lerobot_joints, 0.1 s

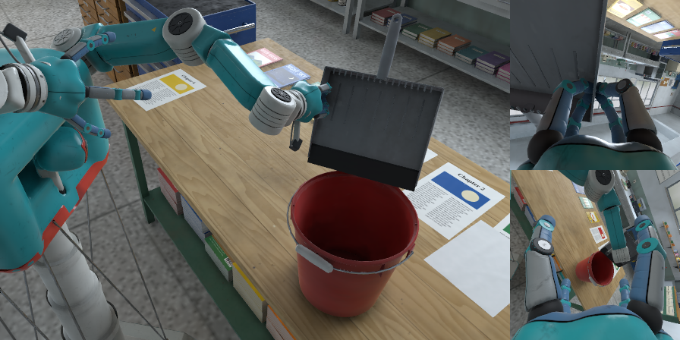R joints 80 57 -13 125 105 -74 110, 318 -83 625, 28 85 -44, 96 -28 8, 126, tips 0 -73 123, 72 0 123, 0 72 123, -72 0 123. L joints 107 22 -100 54 -126 108 -106, 636 234 452, 38 86 -34, -63 -3 -78, 3, tips 0 8 119, 7 0 118, 0 -9 119, -8 0 119. Torso joints 570. Camera 646 -611 964, -14 74 -66, 98 18 0
{"right_j1.pos": 80.1, "right_j2.pos": 56.8, "right_j3.pos": -12.8, "right_j4.pos": 125.5, "right_j5.pos": 104.6, "right_j6.pos": -73.5, "right_j7.pos": 110.2, "right_grip.pos": 100, "right_thumb_x.pos": 0.0, "right_thumb_y.pos": -72.5, "right_thumb_z.pos": 123.2, "right_index_x.pos": 72.4, "right_index_y.pos": 0.0, "right_index_z.pos": 123.3, "right_middle_x.pos": 0.0, "right_middle_y.pos": 72.4, "right_middle_z.pos": 123.3, "right_ring_x.pos": -72.4, "right_ring_y.pos": 0.0, "right_ring_z.pos": 123.3, "left_j1.pos": 106.5, "left_j2.pos": 21.8, "left_j3.pos": -99.6, "left_j4.pos": 54.0, "left_j5.pos": -125.6, "left_j6.pos": 108.5, "left_j7.pos": -106.0, "left_grip.pos": 2, "left_thumb_x.pos": 0.0, "left_thumb_y.pos": 7.8, "left_thumb_z.pos": 118.9, "left_index_x.pos": 7.2, "left_index_y.pos": 0.0, "left_index_z.pos": 118.5, "left_middle_x.pos": 0.0, "left_middle_y.pos": -8.6, "left_middle_z.pos": 119.2, "left_ring_x.pos": -8.1, "left_ring_y.pos": 0.0, "left_ring_z.pos": 119.0, "t1.pos": 569.6}

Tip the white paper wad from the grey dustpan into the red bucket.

{"right_j1.pos": 80.0, "right_j2.pos": 56.9, "right_j3.pos": -12.7, "right_j4.pos": 125.5, "right_j5.pos": 104.7, "right_j6.pos": -73.5, "right_j7.pos": 110.2, "right_grip.pos": 100, "right_thumb_x.pos": 0.0, "right_thumb_y.pos": -72.5, "right_thumb_z.pos": 123.2, "right_index_x.pos": 72.3, "right_index_y.pos": 0.0, "right_index_z.pos": 123.3, "right_middle_x.pos": 0.0, "right_middle_y.pos": 72.3, "right_middle_z.pos": 123.3, "right_ring_x.pos": -72.3, "right_ring_y.pos": 0.0, "right_ring_z.pos": 123.3, "left_j1.pos": 106.0, "left_j2.pos": 26.2, "left_j3.pos": -95.6, "left_j4.pos": 55.4, "left_j5.pos": -121.9, "left_j6.pos": 105.2, "left_j7.pos": -107.0, "left_grip.pos": 0, "left_thumb_x.pos": 0.0, "left_thumb_y.pos": -13.2, "left_thumb_z.pos": 101.1, "left_index_x.pos": -21.7, "left_index_y.pos": -4.0, "left_index_z.pos": 90.6, "left_middle_x.pos": 0.0, "left_middle_y.pos": 22.5, "left_middle_z.pos": 89.2, "left_ring_x.pos": 22.8, "left_ring_y.pos": 0.0, "left_ring_z.pos": 88.9, "t1.pos": 569.6}
